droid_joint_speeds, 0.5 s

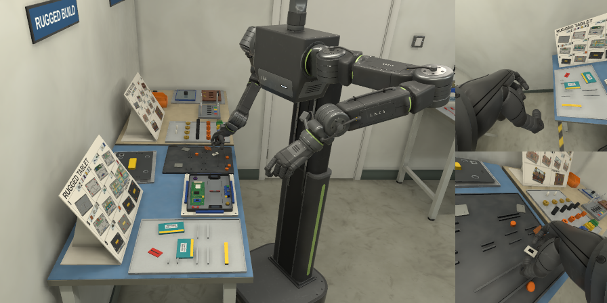R joints -56 36 -10 113 152 59 -36, 140 -371 51, 29 12 -95, 7 -99 -10, 16, tips 14 19 91, 14 59 92, 5 36 63, -8 34 56, -18 33 50. L joints 75 104 -90 124 86 -36 27, 398 374 368, 0 -31 -95, -100 0 0, 30, tips 13 -10 91, 13 -69 92, 5 -37 62, -8 -33 56, -18 -32 49. Torso joints 932. Base. Camera 993 1017 875, -49 -74 -46, -84 54 3

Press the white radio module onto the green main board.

[-0.01, -0.15, 0.09, 0.00, 0.02, 0.04, -0.02, 0.79, 0.000, 0.000, 0.000, 0.000, 0.000, 0.000, 0.000, 0.000, 0.000, 0.000, 0.000, 0.000, 0.000, 0.000, 0.000, 0.00, 0.00, 0.00, 0.00, 0.00, 0.00, 0.00, 0.63, 0.000, 0.000, 0.000, 0.000, 0.000, 0.000, 0.000, 0.000, 0.000, 0.000, 0.000, 0.000, 0.000, 0.000, 0.000, -0.001, 0.000, 0.000, 0.000]
